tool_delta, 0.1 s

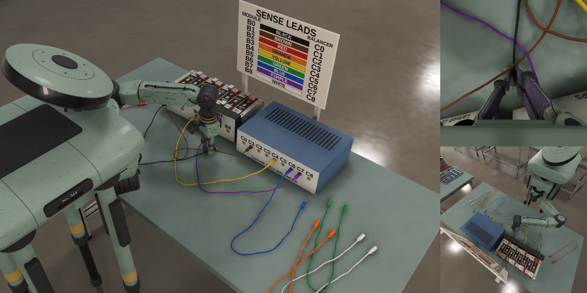R -40 1121 1244, 0 100 0, -50 0 87, 10. Base. Camera 1138, 0 67 75, 100 0 0

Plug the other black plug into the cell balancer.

R504500495500500500490 B500500500
